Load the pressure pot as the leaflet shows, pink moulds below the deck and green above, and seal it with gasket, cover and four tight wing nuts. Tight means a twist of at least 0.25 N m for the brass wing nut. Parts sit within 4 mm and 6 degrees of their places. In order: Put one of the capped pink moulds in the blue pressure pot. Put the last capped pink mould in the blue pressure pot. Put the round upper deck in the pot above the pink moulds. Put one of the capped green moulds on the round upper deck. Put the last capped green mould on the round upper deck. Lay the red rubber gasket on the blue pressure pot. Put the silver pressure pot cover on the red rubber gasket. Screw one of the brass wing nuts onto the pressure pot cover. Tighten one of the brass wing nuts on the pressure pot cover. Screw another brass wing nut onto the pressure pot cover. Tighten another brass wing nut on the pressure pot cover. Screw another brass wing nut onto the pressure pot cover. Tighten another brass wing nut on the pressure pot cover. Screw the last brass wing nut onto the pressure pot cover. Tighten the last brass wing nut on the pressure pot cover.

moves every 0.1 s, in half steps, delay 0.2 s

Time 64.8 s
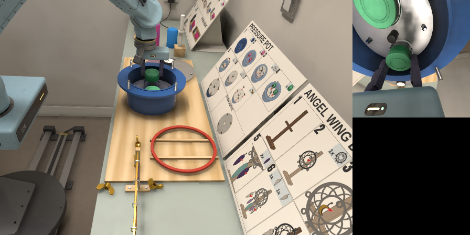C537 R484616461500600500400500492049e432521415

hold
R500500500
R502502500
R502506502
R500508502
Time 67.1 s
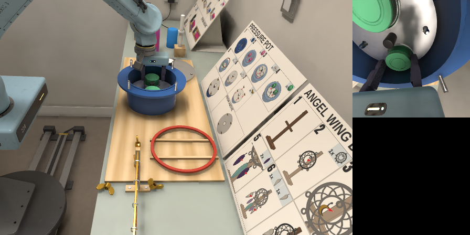C537 R484621461500600500400500492057e434523416

R498480500
R498468500
R498450500
R498438498
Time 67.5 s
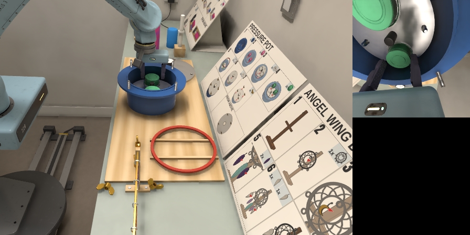C537 R484618461500600500400500492057e433522416

R501434490
R502440480
R504454464
R508468445
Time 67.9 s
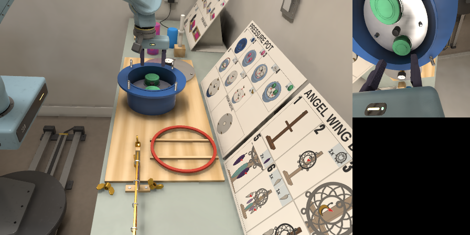C537 R484605459500600500400500492057e426517415

R510486427e485496458
R514496413
R515500405
R517502403
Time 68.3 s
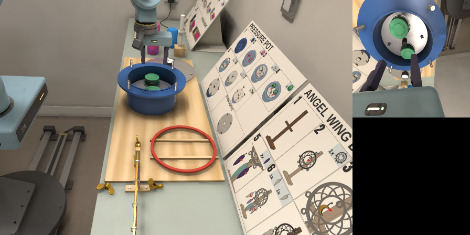C537 R485599449500600500400500492057e422514409

R515502401
R516502397
R513502401
R515502401
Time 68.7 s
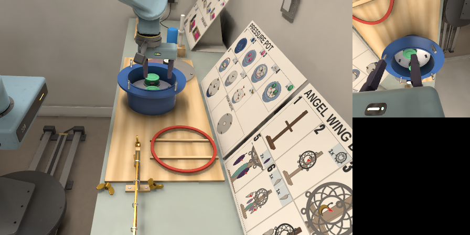C537 R489599427500600500400500492057e419515400

R515508405
R514518415
R510534429e509528459
R506546444
